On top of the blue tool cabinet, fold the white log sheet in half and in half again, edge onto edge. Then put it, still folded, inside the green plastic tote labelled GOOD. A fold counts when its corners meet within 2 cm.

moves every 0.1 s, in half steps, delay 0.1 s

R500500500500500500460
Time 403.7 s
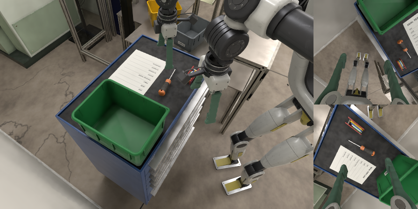C556 R510648410500600500521500402124e551560468 L539640345500600500479500598124e580554288

R495500503500490500500 L503500493500502500500
R490502508500476500500e503488497 L506500482500504500500e508490482
R479502515500456500500e505484497 L509500465500508500500e513478466
R470500521500436500500 L513500448500512500500e523468454
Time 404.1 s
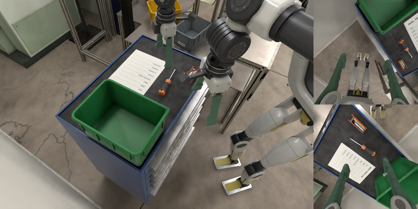C556 R509649411500600500533500406102e551559467 L539640343500600500481500598124e581553286

R465502526500424500500 L517500437500514500500e530462449
R463504526500420500500 L519500435500516500500e534460450
R461502527500418502500 L517498437500516500500e530472449
R461504529500418502500 L519500437500516498500e525486444
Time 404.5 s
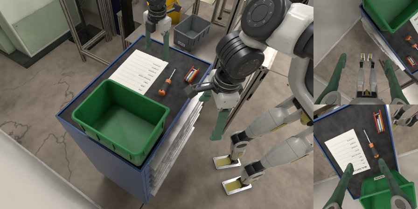C556 R501649417501600500578499437084e552557466 L543640330499600500491500600124e587545276

R461502529500418502500 L517498435500514498500e525490444
R461504527500418500500 L517500435500514498500e525492445
R461504527500418500500 L517500437500516500500e527494445
R461504527500416502500 L517500437500516500500e527496447
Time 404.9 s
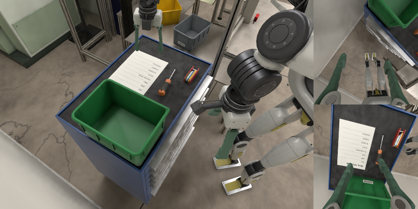C556 R493650422501600500600499493084e551556463 L547640316500600500503500600124e592543264

R461504529500416502500 L519500437500514498500e528496451
R461502529500414502500 L518500439500514498500
R459504529500414502500 L514500450500512500500
R459502529500414502500 L508500463498508500500
